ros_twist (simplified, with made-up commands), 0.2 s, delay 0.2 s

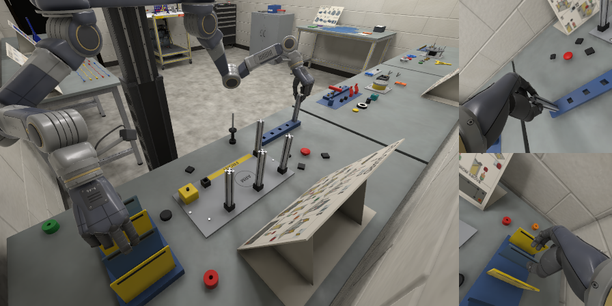R 553 -319 158, -1 0 -100, 100 0 -1, 34, tips 15 22 124, 23 71 126, 6 71 125, -10 40 66, -21 40 59. L 366 543 147, 0 0 -100, -100 -2 0, 4, tips 15 -32 124, 16 -60 125, 6 -43 72, -10 -40 64, -21 -39 57. Base. Camera 875 -306 568, -60 50 -63, 64 77 0

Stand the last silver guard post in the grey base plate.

right_twist: {linear: {x: 0.000, y: 0.000, z: 0.000}, angular: {x: 0.00, y: 0.00, z: 0.00}}
right_gripper: {position: 0.034}
right_thumb: {thumb_x: 0.000, thumb_y: 0.000, thumb_z: 0.000}
right_index: {index_x: 0.000, index_y: 0.000, index_z: 0.000}
right_middle: {middle_x: 0.000, middle_y: 0.000, middle_z: 0.000}
right_ring: {ring_x: 0.000, ring_y: 0.000, ring_z: 0.000}
right_little: {little_x: 0.000, little_y: 0.000, little_z: 0.000}
left_twist: {linear: {x: 0.002, y: 0.000, z: 0.075}, angular: {x: 0.00, y: 0.00, z: 0.00}}
left_gripper: {position: 0.000}
left_thumb: {thumb_x: 0.000, thumb_y: 0.000, thumb_z: 0.000}
left_index: {index_x: 0.000, index_y: 0.000, index_z: 0.000}
left_middle: {middle_x: 0.000, middle_y: -0.001, middle_z: -0.009}
left_ring: {ring_x: 0.000, ring_y: 0.000, ring_z: -0.008}
left_little: {little_x: 0.000, little_y: 0.000, little_z: 0.000}
cmd_vel: {linear: {x: 0.000, y: 0.000}, angular: {z: 0.00}}
